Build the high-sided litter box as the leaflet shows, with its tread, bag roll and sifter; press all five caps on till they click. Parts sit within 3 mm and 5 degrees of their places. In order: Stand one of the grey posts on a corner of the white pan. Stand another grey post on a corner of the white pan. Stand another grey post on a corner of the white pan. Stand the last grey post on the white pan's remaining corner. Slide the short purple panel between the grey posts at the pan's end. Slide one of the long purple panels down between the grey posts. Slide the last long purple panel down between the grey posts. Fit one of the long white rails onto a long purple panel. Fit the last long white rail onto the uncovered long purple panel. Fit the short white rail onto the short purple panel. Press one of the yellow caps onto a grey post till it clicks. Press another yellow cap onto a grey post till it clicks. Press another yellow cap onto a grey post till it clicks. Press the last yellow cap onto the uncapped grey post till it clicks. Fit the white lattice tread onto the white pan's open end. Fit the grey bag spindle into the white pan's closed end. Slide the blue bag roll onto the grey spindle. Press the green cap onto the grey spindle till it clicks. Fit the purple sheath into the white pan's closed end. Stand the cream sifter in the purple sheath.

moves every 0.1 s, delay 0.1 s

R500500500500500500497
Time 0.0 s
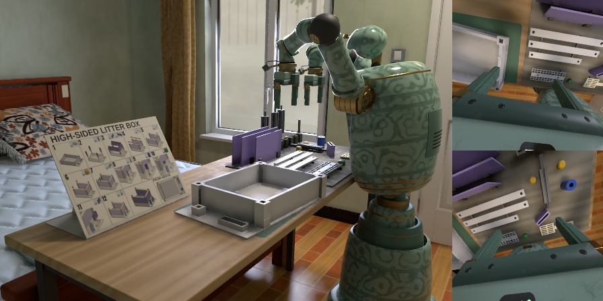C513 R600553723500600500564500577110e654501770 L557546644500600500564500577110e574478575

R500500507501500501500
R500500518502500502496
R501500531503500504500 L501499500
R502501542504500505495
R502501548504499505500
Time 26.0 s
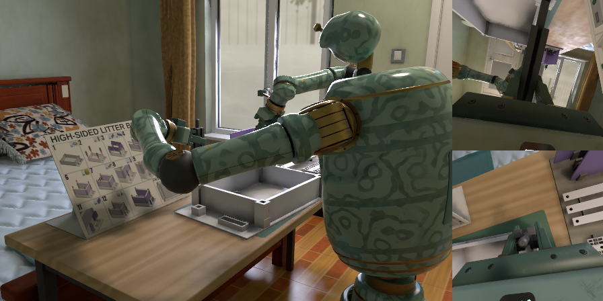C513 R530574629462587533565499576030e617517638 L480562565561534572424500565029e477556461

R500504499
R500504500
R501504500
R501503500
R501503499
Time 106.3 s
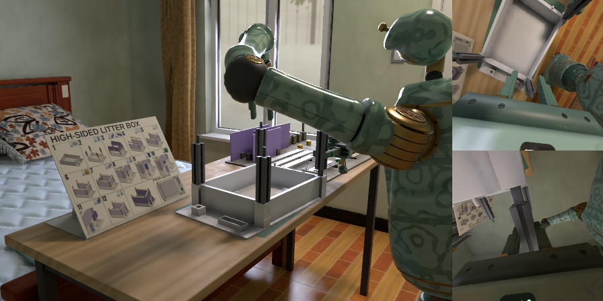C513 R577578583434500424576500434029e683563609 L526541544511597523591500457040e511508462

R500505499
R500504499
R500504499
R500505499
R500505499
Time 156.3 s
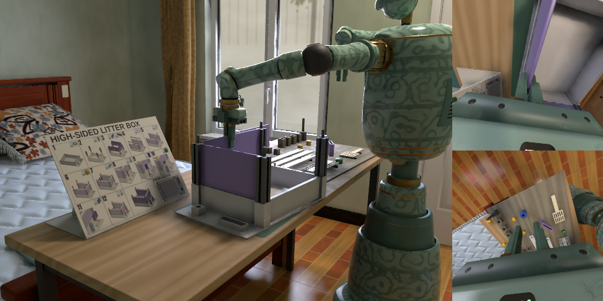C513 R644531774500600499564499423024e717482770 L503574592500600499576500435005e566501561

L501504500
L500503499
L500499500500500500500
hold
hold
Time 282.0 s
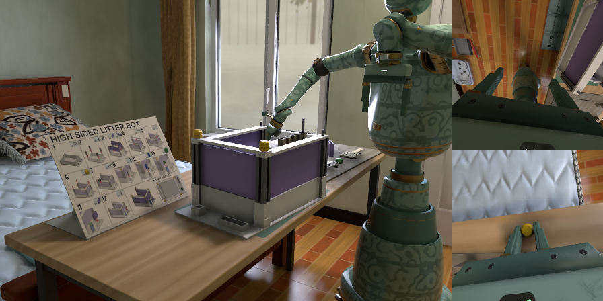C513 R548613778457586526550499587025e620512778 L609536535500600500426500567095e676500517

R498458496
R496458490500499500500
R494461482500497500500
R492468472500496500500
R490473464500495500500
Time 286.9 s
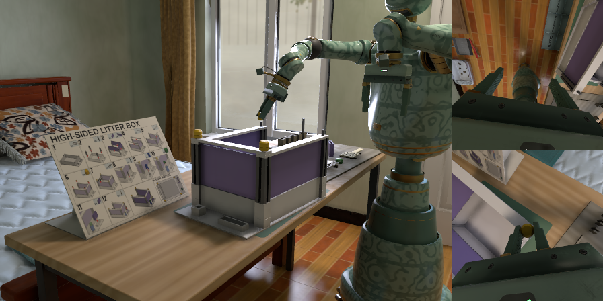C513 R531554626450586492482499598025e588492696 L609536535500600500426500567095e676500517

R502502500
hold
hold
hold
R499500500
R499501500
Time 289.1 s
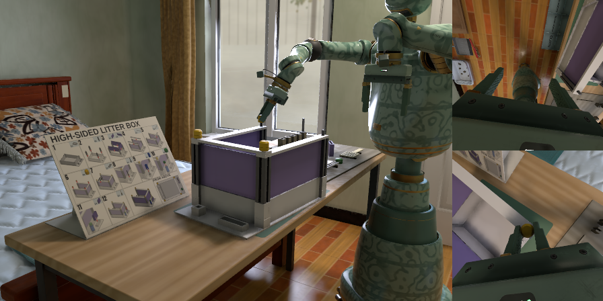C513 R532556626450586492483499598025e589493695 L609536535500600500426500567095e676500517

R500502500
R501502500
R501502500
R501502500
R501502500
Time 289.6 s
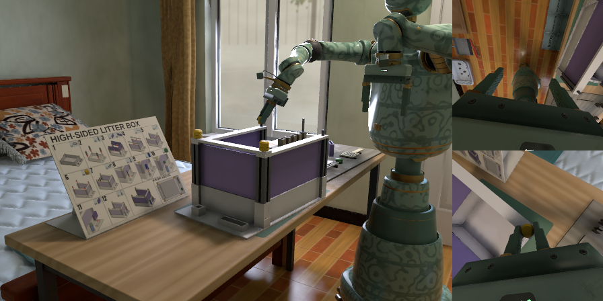C513 R532558626450586492483499598025e589494695 L609536535500600500426500567095e676500517

R500502500
R500503500
R500504500
R501504501
R500505500
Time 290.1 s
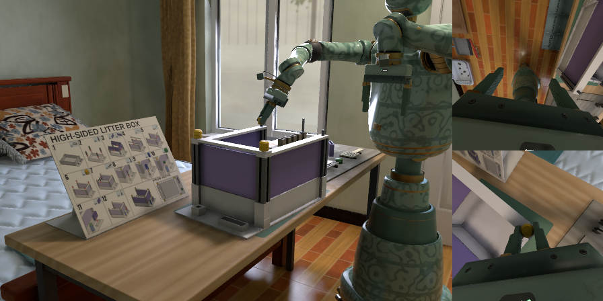C513 R532558626450586492483499598025e589494695 L609536535500600500426500567095e676500517

R500506500
hold
R500507500
hold
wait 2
R501506500
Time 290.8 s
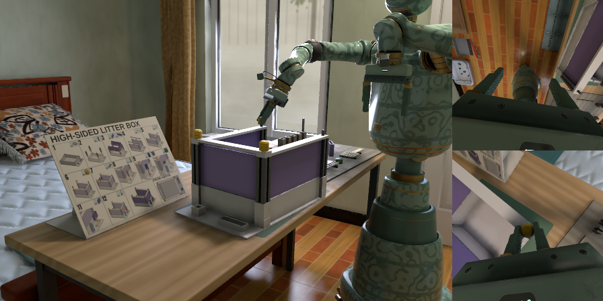C513 R532558626450586492482499598025e589494695 L609536535500600500426500567095e676500517

R501505500
R501504500
R501503500
R501502500
R501500500
R501499500
R501498500
hold
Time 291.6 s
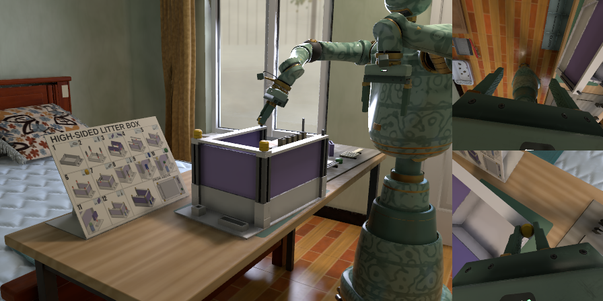C513 R532558626450586492482499598025e589494695 L609536535500600500426500567095e676500517

hold
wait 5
R501499500500500499523
hold
hold
R501499500
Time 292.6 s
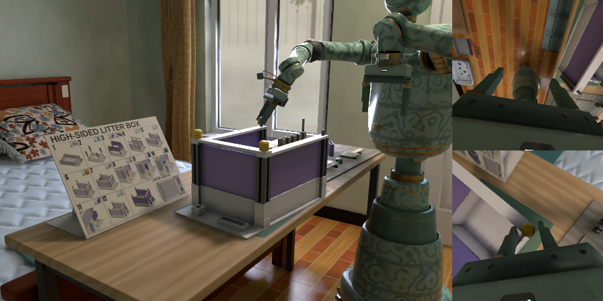C513 R532558626450586492482499598048e589494694 L609536535500600500426500567095e676500517

hold
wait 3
R504489502
R508478503
R511470506499502500500
R511468511499505499500
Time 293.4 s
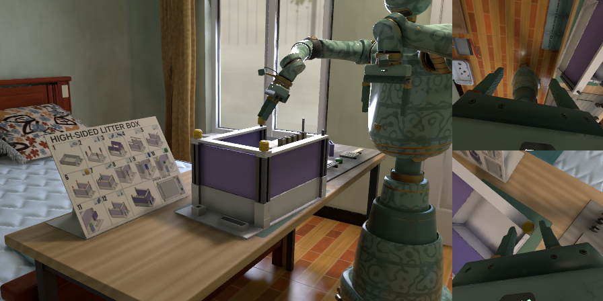C513 R533553626451587492482499598048e588490696 L609536535500600500426500567095e676500517

R507477520499509497500e499485516
R503490529499513496500e498493519
R500499535499515495500
R498502537499516494500
R499503539498517494500
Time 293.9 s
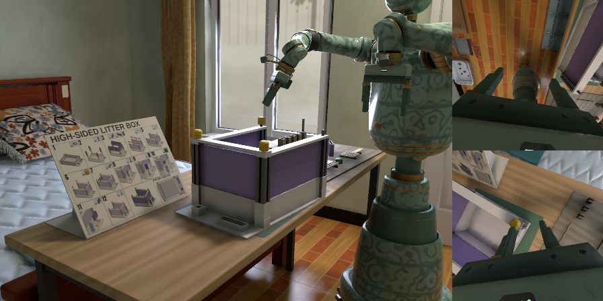C513 R537544638454589499501502600048e588483706 L609536535500600500426500567095e677499517

R500502539498517495500
R501502539499517495500
R501502539499517495500
R500501537498517495500
R499500536498517495500
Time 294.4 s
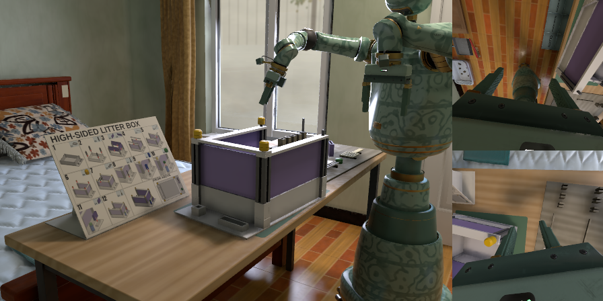C513 R537545657463593508530504595048e588482719 L609536535500600500426500567095e677499517

R500501536499516494500
R501502535499516494500
R500502536499517495500
R500502535498517495500
R502501533498517495500e504505520
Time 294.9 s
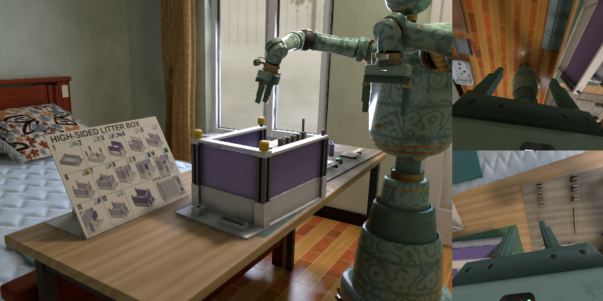C513 R536546677476596514559503581048e589482731 L609536535500600500426500567095e677499517

R504501533498517496500
R504504531498517498500
R504507529498517499500
R505507528498517499500
R505505527498517499500
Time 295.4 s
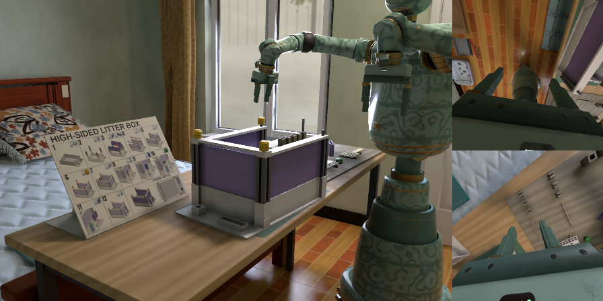C513 R538548695488598515582501557048e592484743 L609536535500600500426500567095e677500517

R506505527497517500500
R506505527497517500500
R507506528497517500500
R507506527497517500500
R507506526497518500500
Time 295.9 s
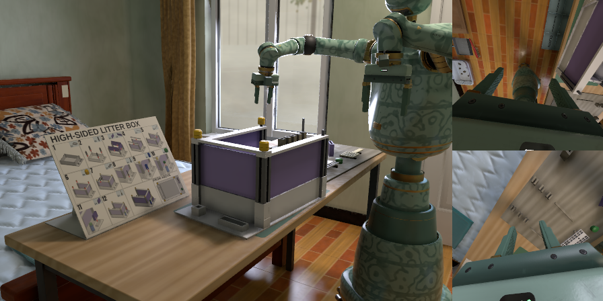C513 R541552712493599513597503524048e597487754 L609536535500600500426500567095e677500517

R506506525498518499500
R506506525498517499500
R506506526497517500500
R506506526497517500500
R505505525498516500500
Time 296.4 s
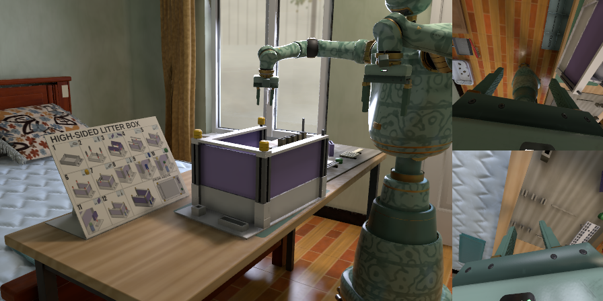C513 R544555725497600510600503494048e604491764 L609536535500600500426500567095e677500517

R503503516499510500500
hold
hold
R500499499500500500500
hold
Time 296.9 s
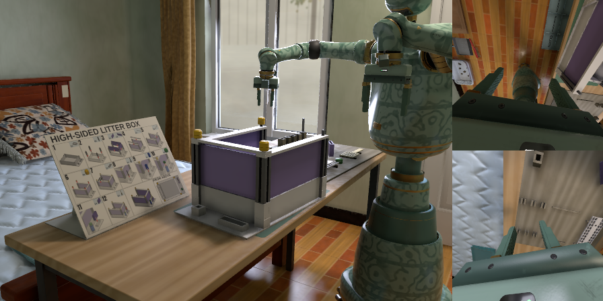C513 R546557733499600507597503475048e607492768 L609536535500600500426500567095e677500517

hold
R503503512499507500500
R506506523498515500500
R507507528497518500500
R507507529497518500500
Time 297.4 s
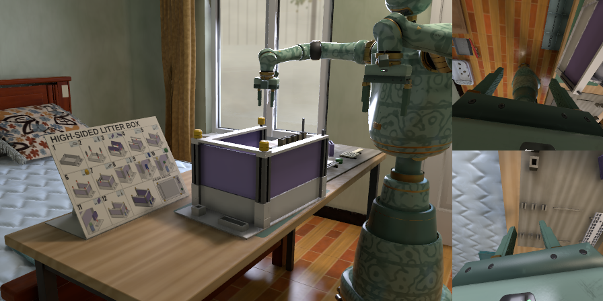C513 R548558739500600505592502461048e610493771 L609536535500600500426500567095e677500517

R506506528497517500500
R506506526497517501500
R507506524498517501500
R508506523499517500500
R509507522500518500500
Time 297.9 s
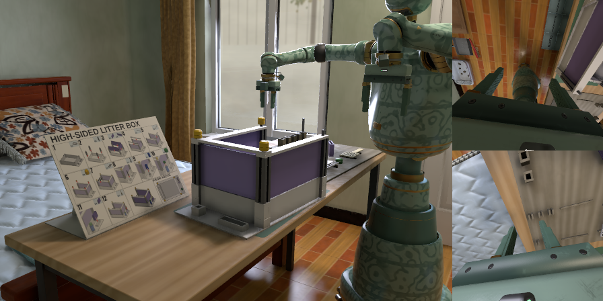C513 R551562754500600500574500433048e618496778 L609536535500600500426500567095e677500517

R511508522500518500500
R512508522500517500500
R512508522500517500500
R511508522500517500500
R512508523500518500500
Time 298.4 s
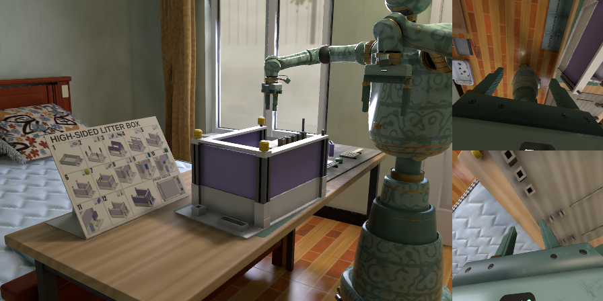C513 R557567766500600500548500412048e626498783 L609536535500600500426500567095e677500517

R512507524500518500500
R512507524500517500500
R511507523500517500500
R511507522500517500500
R511507522500517500500
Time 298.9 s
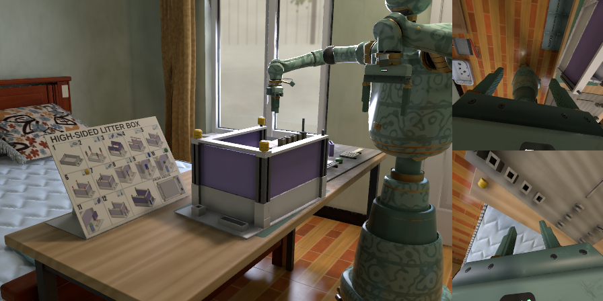C513 R564571779500600499516499401048e633499787 L609536535500600500426500567095e677500517

R511507523501517500500
R511508523501517500500
R511508523500518500503
R510508522500518500500
R511508522500517500497
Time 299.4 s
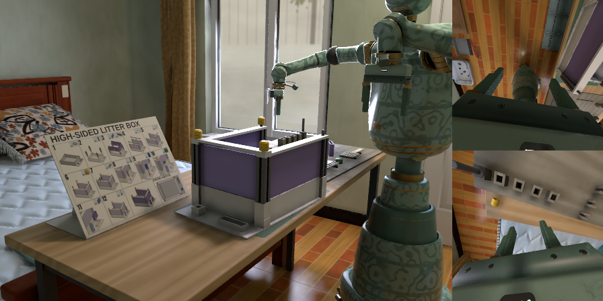C513 R570576791500600500482500402051e639500789 L609536535500600500426500567095e677500517

R512510522500517500500
R513512521500517500500
R514517521500517500500
R516521521500518500500
R517523521500518500500
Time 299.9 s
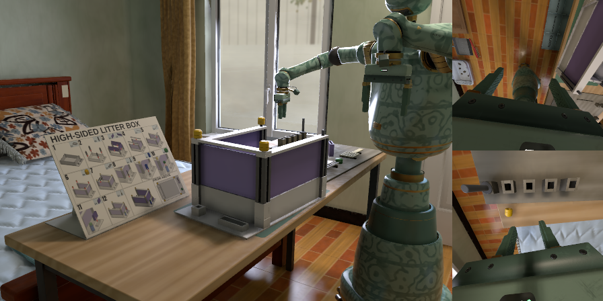C513 R577583803500600499450499413046e642500790 L609536535500600500426500567095e677500517

R516524521501517500500
R514523519501516500500
R512518516500514500500
R510514514500511500500
R507510510500507500500
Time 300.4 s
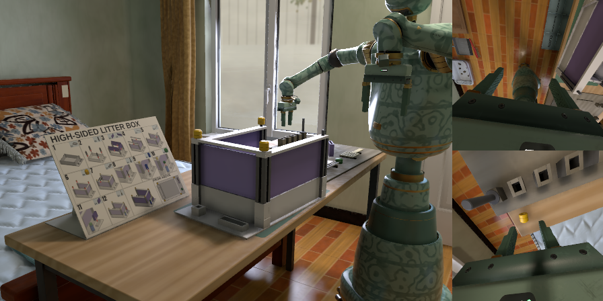C513 R584594813500600499428500430046e642503789 L609536535500600500426500567095e677500517

R504505505500504501500
hold
R500499500501500500500
hold
hold
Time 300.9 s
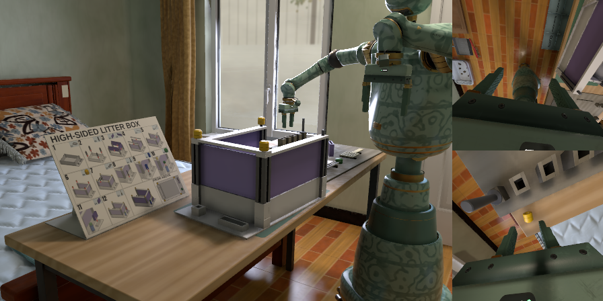C513 R586597816500600500423500436046e642504789 L609536535500600500426500567095e677500517

hold
hold
hold
R500500499
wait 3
R500505500
R500510501500500500503
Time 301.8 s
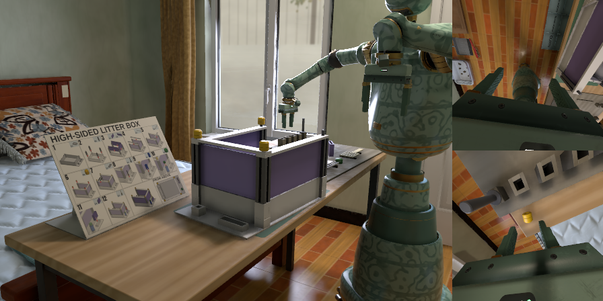C513 R586597815500600500423500436046e642504789 L609536535500600500426500567095e677500517

R499515501
R499518501499500500497
R499519501
R500520501
R500519501
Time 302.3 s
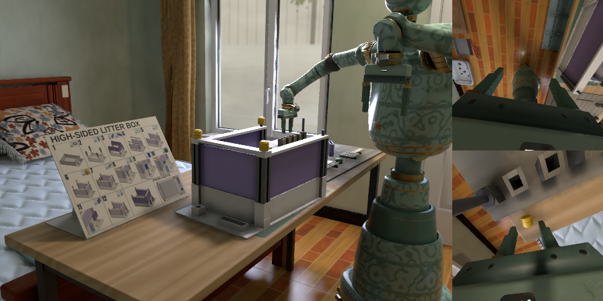C513 R585606816500600499423499436044e637509787 L609536535500600500426500567095e677500517

R500517501
R500512501
R500508500
R500504500
hold
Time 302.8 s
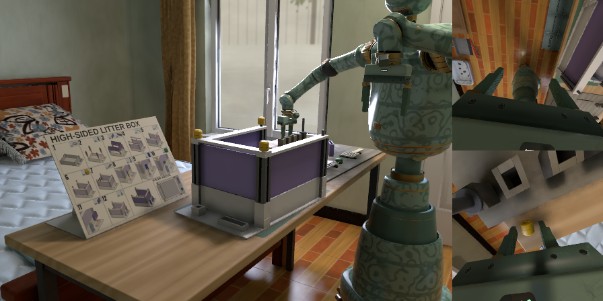C513 R585614816500600499423499436044e633515784 L609536535500600500426500567095e677500517

hold
R501502500
R502505500501500500500
hold
R501501500
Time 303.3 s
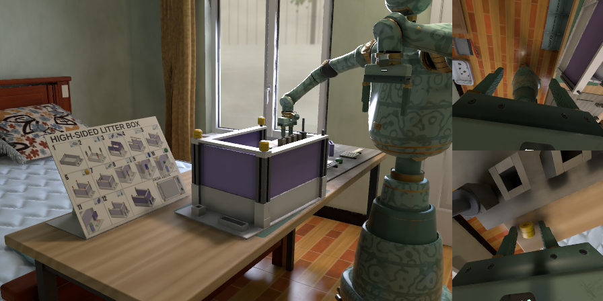C513 R586616816500600500423500436044e632516783 L609536535500600500426500567095e677500517

hold
R500500500500500500460
R500499500500500500460
R500499500500500500460
R500499500500500500490
R500500500500500500490
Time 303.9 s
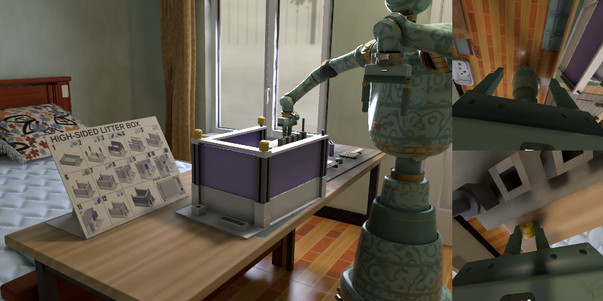C513 R585616816500600500423500436025e632516783 L609536535500600500426500567095e677500517

R500500500500500500490
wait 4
R499489499
R498477499
R500464500
R500455501
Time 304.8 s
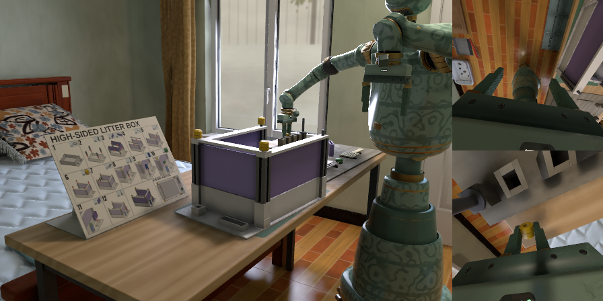C513 R585611816500600500423500436025e634512785 L609536535500600500426500567095e677500517

R500452500
R498454497500499500500
R495460491500496501500
R490467484500492502500
R485475476501488503500
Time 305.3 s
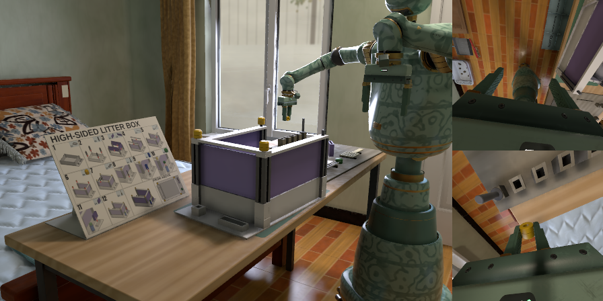C513 R583585813498600501426499432025e645501791 L609536535500600500426500567095e677500517

R482481469502485504500
R481485466502484505500
R481487465501484506500
R482488465501484506500
R482487464502483505500
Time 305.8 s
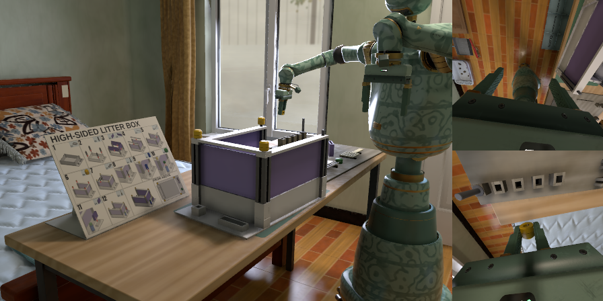C513 R574577798489599503446497416025e648498791 L609536535500600500426500567095e677500517

R481486464502483505500
R480487464502483505500
R479488463501484505500
R479489462501484505500
R479487462502483506500
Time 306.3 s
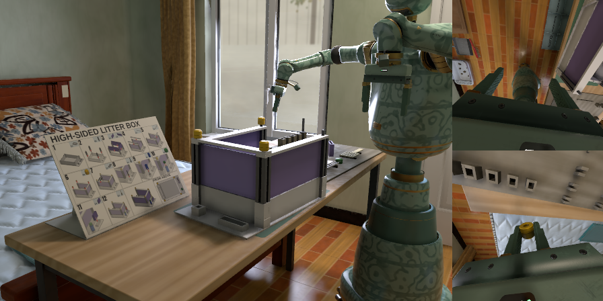C513 R562569776478598501479496402025e643499790 L609536535500600500426500567095e677500517

R480486463502483506500e483498495
R481486462501484506500e484497494
R483487461500484506500e484498494
R488490458498484507500
R489490455496485508500
